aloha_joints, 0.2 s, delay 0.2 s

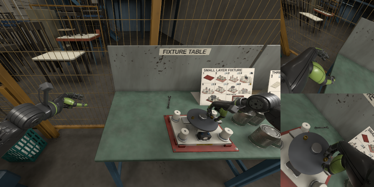R joints 30 71 -21 100 75 -66 0, 488 -412 139, 0 0 -100, 96 28 0, 21, tips 15 29 125, 24 65 125, 6 65 125, -9 40 65, -22 39 59. L joints 14 63 -4 125 42 -59 100, 516 303 233, 55 -61 -57, -74 -67 1, 63, tips 15 -8 124, 24 -86 126, 6 -86 125, -10 -40 66, -21 -39 59. Torso joints 439. Base. Camera 109 0 584, 80 0 -59, 0 -100 0
[0.247, 1.100, -0.071, 2.177, 0.739, -1.025, 1.744, 0.66, 0.015, -0.008, 0.124, 0.024, -0.086, 0.126, 0.006, -0.086, 0.125, -0.010, -0.040, 0.066, -0.021, -0.039, 0.059, 0.523, 1.247, -0.361, 1.748, 1.316, -1.147, 0.005, 0.22, 0.015, 0.029, 0.125, 0.024, 0.065, 0.125, 0.006, 0.065, 0.125, -0.009, 0.040, 0.065, -0.022, 0.039, 0.059, 0.439, 0.000, 0.000, 0.000]

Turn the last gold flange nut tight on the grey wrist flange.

[0.245, 1.101, -0.069, 2.178, 0.739, -1.025, 1.745, 0.66, 0.015, -0.008, 0.124, 0.024, -0.086, 0.126, 0.006, -0.085, 0.125, -0.010, -0.040, 0.066, -0.021, -0.039, 0.059, 0.602, 1.185, -0.365, 1.582, 1.550, -1.251, -0.504, 0.22, 0.015, 0.029, 0.125, 0.024, 0.065, 0.126, 0.006, 0.065, 0.125, -0.009, 0.040, 0.065, -0.022, 0.039, 0.059, 0.439, 0.000, 0.000, 0.000]
